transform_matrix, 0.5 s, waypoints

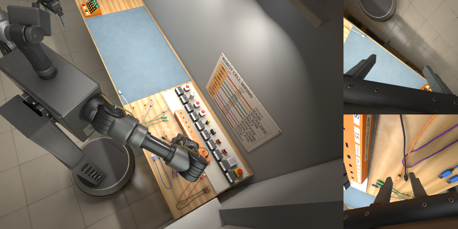R 344 -461 93, 23 35 -91, -93 -19 -31, 40. L 368 436 512, 0 0 -100, 0 100 0, 110. Base. Camera -103 -584 1360, 42 18 -89, 59 -80 11
right matrix: 0.284 -0.931 0.231 0.344 -0.917 -0.193 0.348 -0.461 -0.280 -0.311 -0.908 0.093; gripper: 0.040
left matrix: -1.000 -0.001 0.000 0.368 -0.001 1.000 0.000 0.436 0.000 0.000 -1.000 0.512; gripper: 0.110
base: 0.000 0.000 0.000

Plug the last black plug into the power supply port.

right matrix: 0.069 -0.995 -0.066 0.348 -0.669 -0.095 0.737 -0.399 -0.740 -0.007 -0.672 0.082
left matrix: -1.000 -0.002 0.000 0.368 -0.002 1.000 0.000 0.436 0.000 0.000 -1.000 0.512
